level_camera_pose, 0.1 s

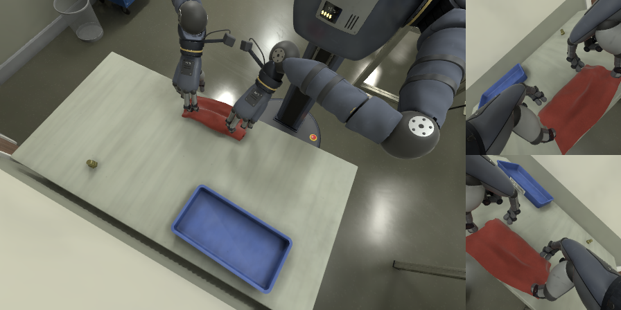R -83 601 424, 8 100 2, -29 4 -96, 58, tips 14 10 124, 24 83 125, 6 84 125, -10 40 66, -21 39 59. L 49 601 351, -8 100 3, 65 3 76, 58, tips 14 -10 125, 23 -83 125, 7 -83 125, -10 -41 65, -22 -40 59. Camera 1536, 4 93 36, 100 -5 0
R479650356508600502471504404058t500500500i500500500m500500500r500500500l500500500 L512650338492600503565503576058t500500500i500500500m500500500r500500500l500500500

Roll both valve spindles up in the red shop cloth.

R478652351508600497474499403058 L510652334491600505565502576057l501501501
